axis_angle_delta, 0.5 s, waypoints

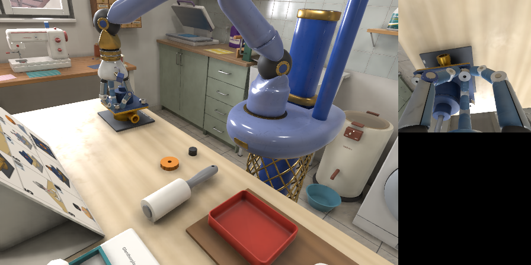R 500 -298 88, 0 0 -100, 77 -64 0, 23, tips 0 -19 147, 17 10 146, -17 10 147. Base. Camera 801 448 410, -60 -64 -48, -75 65 6

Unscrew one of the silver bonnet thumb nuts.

position: 0.0 0.0 0.1; rotation: 0.00 0.00 1.00 23.3; gripper: 0.5; thumb: 0.0 1.0 -0.4; index: -1.1 -0.7 -0.4; middle: 1.3 -0.8 -0.6
base: 0.0 0.0 0.0
